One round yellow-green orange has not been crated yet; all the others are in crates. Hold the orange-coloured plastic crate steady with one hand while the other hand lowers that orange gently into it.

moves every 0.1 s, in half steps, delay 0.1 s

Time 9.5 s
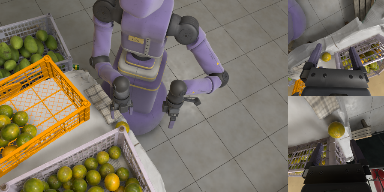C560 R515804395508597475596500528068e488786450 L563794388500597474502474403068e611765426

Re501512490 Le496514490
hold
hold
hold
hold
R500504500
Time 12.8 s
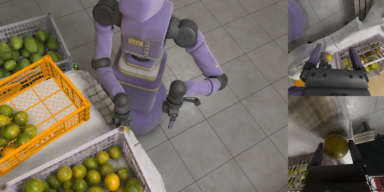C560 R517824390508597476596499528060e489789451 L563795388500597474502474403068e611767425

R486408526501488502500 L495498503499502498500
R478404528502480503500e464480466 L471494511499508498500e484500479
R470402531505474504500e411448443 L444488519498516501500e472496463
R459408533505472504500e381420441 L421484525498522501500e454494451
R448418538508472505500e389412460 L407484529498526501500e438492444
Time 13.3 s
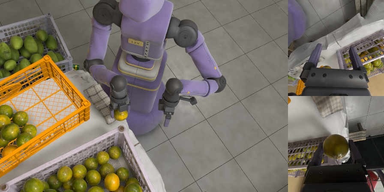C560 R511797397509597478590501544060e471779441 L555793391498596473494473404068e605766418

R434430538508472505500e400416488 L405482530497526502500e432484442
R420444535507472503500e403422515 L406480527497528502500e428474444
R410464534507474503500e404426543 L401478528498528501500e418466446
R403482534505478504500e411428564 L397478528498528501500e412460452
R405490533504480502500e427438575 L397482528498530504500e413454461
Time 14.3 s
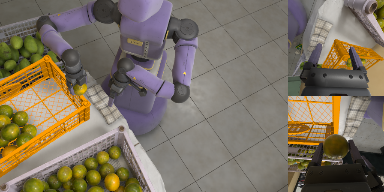C560 R467782413510599491563501578060e435749466 L503786404484595474449469420068e563750399

R401498530503480505500 L403502531498528504500
R407500529503480505500 L411500531498528504500
R422500526502484503500 L424500525498524504500
R442500521502488503500 L441500519498518504500
R470500512 L469500511499510503500
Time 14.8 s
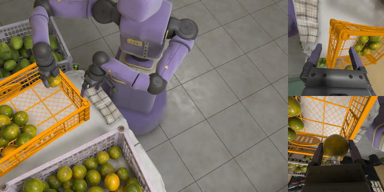C560 R439783421509599495547500588060e433738480 L476787412476594477430467437068e540748407

L490498504
hold
hold
hold
hold
R503498501 L504500502
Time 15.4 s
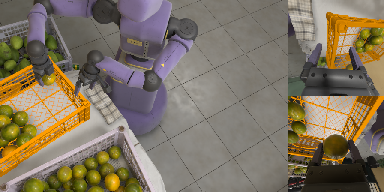C560 R437783422508600496546500589060e433738481 L473787413475594477429466439068e539748407

R504498500 L506498501
L504498500
R504496502
hold
L504498502
L506506494500502500476
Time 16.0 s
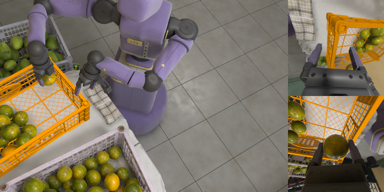C560 R437783422508600496546500589060e433738481 L474787413475594477429466439068e540748407

L505520478501504502500
L504538469501506502500
L501554471
L497558481498502501500
L495548489
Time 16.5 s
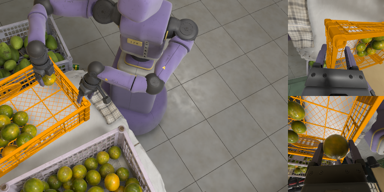C560 R437783422508600496546500589060e433738481 L474799406474594479427466441044e542753407

L497532495
hold
L503500501
hold
hold
L497498499501500502467
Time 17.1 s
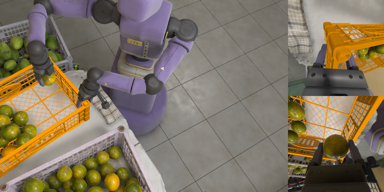C560 R437783422508600496546500589060e433738481 L473803405473594478427466441044e542755408

L496496498
L499496498
hold
hold
L501498502498500501500
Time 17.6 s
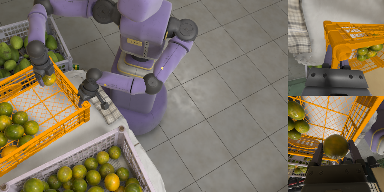C560 R437783422508600496546500589060e433738481 L472803404474594479427467441017e541755409

hold
hold
R504526488498504497500 L499498503498500501490
R507556474495508492500
R512574464494512490500 L501498502
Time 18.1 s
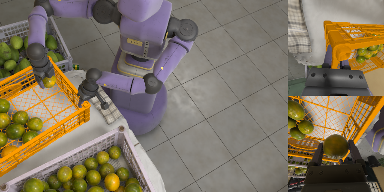C560 R438789419511599494549500587060e433741478 L472803404474594479427467440017e541755409

R516582461494512490500
R513582468493510493500 L501498502498502504500
R508580479494508494500
R503576493
R503570505
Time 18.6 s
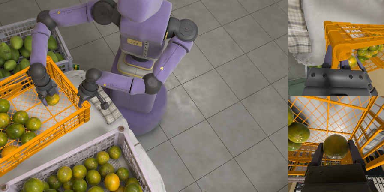C560 R439812411518598489556499583060e435753472 L472803404474594479427467440017e541755409

R503556505
R503540501
R503528501
R503520501
R502516499
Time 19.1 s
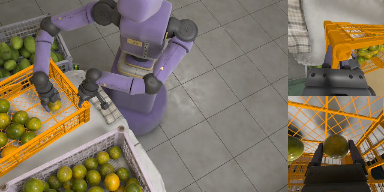C560 R440823411517598489556500583060e437758470 L472803404474594479427467440017e541755409

R502514499
hold
L499496503
hold
hold
R502510499500500500514
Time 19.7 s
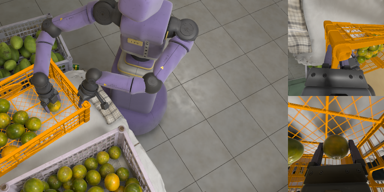C560 R439824411518598489556499583060e438759469 L472803404474594479427467440017e540755409

R502508499
R502506499
hold
L501496502
R502496503
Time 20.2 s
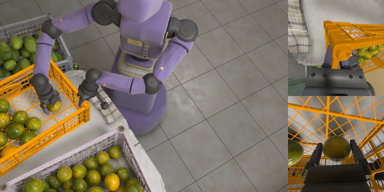C560 R439825411518598489555499583068e438760469 L472803404474594479427467440017e541755409

hold
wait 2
R498474504
R493450507
R490434511
R490424514
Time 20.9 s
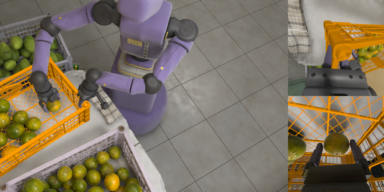C560 R438818412518598489556499583068e436755472 L472803404474594479427467440017e541755409

R487414513
R486408511500500500500
R486404511
R487404513
R487416513
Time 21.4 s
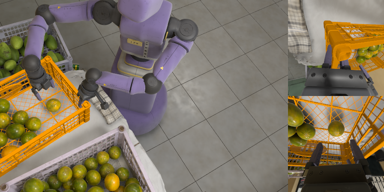C560 R434796414517598489556500583068e433746476 L472803404474594479427467440017e541755409

R489432512
R494460509
hold
hold
hold
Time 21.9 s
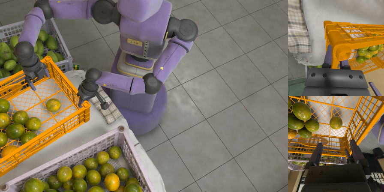C560 R431782416518598489556500583068e433741478 L472803404474594479427467440017e541755409

L501496502498502504540
L501496502498502504540
L501496502498500504540
L501498502498500504540
L503500501498502501531
hold
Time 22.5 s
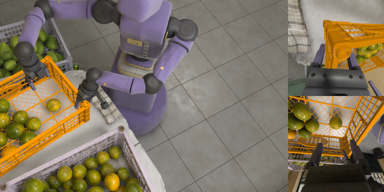C560 R431782417518598489556499583068e433741478 L472803404473594479427466441058e541755409

hold
hold
L502496503
L506482506
L510468508
L515458512
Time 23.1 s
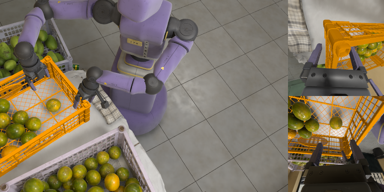C560 R431782416518598489556499583068e433741478 L473801405473594478427465442068e541755408

L517452515
L520440516
L522430517
L522436517e505466490
L516450514
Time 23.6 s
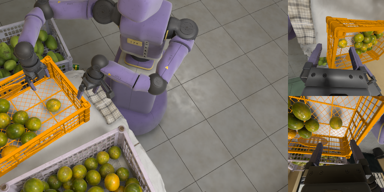C560 R431782416518598489556499583068e433741478 L478784409473594478427465442068e545747404

L510470508
hold
hold
hold
hold
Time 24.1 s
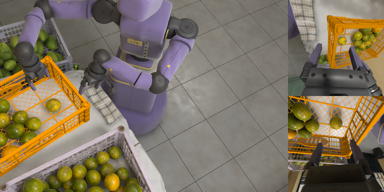C560 R431782416518598489556499583068e433741478 L479780410473594478427466442068e545745404

hold
hold
hold
hold
hold
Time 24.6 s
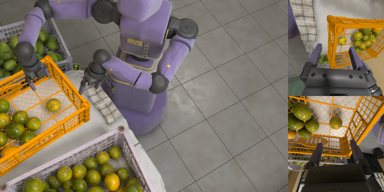C560 R431782416518598489556499583068e433741478 L479780410473594478427466442068e545745404

done
